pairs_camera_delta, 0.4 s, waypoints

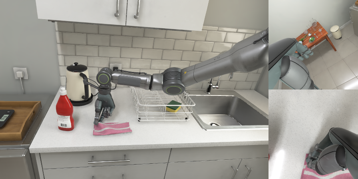R -192 168 939, -22 95 -23, 13 26 96, 0, tips 18 47 148, 27 55 148, 8 60 150, -12 51 66, -26 50 60. L 240 59 -105, -9 89 44, 99 2 16, 114, tips 18 13 147, 25 -124 148, 5 -124 149, -15 -125 145, -33 -123 122. Camera 603, 9 -89 -44

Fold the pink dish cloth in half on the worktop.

R: position x=-2 y=-4 z=+3 grip=+7 thumb thumb_x=+0 thumb_y=-8 thumb_z=-1 index index_x=+2 index_y=+14 index_z=+2 middle middle_x=+0 middle_y=+13 middle_z=-1 ring ring_x=+0 ring_y=-3 ring_z=+7 little little_x=+1 little_y=-2 little_z=+6 | L: position x=+0 y=+0 z=+0 rotation rx=+0.0 ry=+0.0 rz=+0.1
